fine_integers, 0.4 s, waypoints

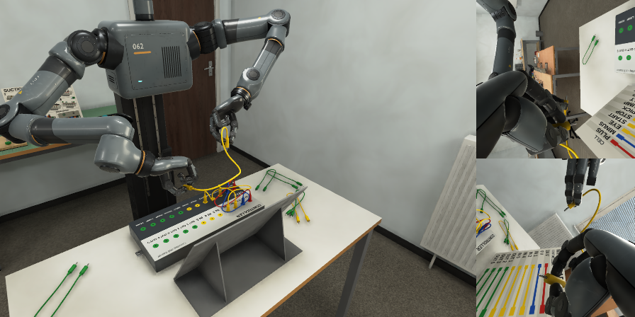R 521 -129 324, 29 35 -89, 2 93 37, 1, tips 17 33 107, 25 56 108, 6 45 65, -13 42 57. L 474 31 412, 65 -35 -67, 49 87 2, 5, tips 17 -34 124, 24 -55 125, 6 -56 125, -13 -41 59. Base. Camera 1104 -448 763, -68 57 -46, 63 77 2
52101,-12868,32392,1063,28030,5296,76,1709,3305,10726,2473,5559,10828,560,4503,6491,-1348,4216,5745,47376,3065,41247,5906,22471,-2398,540,1729,-3365,12363,2421,-5513,12454,560,-5595,12494,-1339,-4149,5873,0,0,0

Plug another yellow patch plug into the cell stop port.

52113,-10105,27610,-1108,26195,4085,0,1780,3635,10620,2473,5260,10729,560,4505,6482,-1335,4220,5737,47070,2865,44206,6007,22446,-2444,0,1742,-4080,12169,2421,-5323,12403,560,-5240,12348,-1328,-4157,5872,-2,0,0
